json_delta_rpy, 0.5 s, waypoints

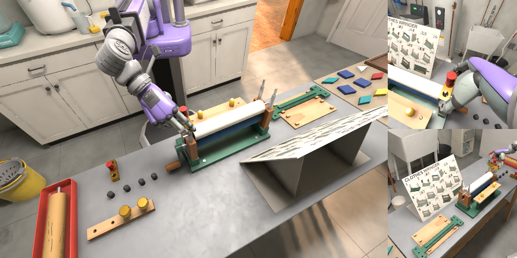R 644 193 226, -20 45 -87, 91 41 0, 79, tips 15 0 122, 23 95 122, 5 93 123, -8 28 64, -17 31 57. Base. Camera 991 240 586, -65 -4 -76, 2 100 -7

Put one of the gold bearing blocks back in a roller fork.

{"arm": {"position": {"x": 1.6, "y": 0.2, "z": -28.8}, "rotation": {"roll": -0.3, "pitch": -0.3, "yaw": -1.0}, "grip": 0.69, "thumb": {"thumb_x": 1.9, "thumb_y": 32.9, "thumb_z": -3.0}, "index": {"index_x": -0.5, "index_y": -14.0, "index_z": 2.0}, "middle": {"middle_x": 1.0, "middle_y": -16.1, "middle_z": -1.1}, "ring": {"ring_x": -0.2, "ring_y": 0.0, "ring_z": -0.6}, "little": {"little_x": 0.4, "little_y": 0.1, "little_z": 0.7}}, "base": {"forward": 0.1, "left": -0.3, "turn_left": 0.0}}
